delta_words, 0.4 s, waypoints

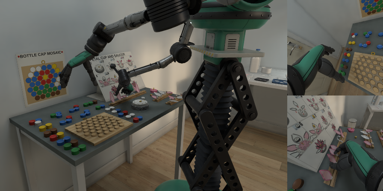R -146 414 1258, -49 79 37, 60 0 80, 20, tips 15 23 125, 15 72 126, 6 44 74, -10 40 66, -22 40 59. L -250 230 814, 0 100 0, 99 0 11, 96, tips 15 12 123, 21 -106 124, 4 -106 125, -13 -107 122, -28 -104 102. Base. Camera 476, 0 32 95, 100 -1 0

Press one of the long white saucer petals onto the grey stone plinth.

R right 47 up 28 away 6 tipaway 0 close 10t500508499i500493499m500500499r500500499l501500499 L right 0 B500500501
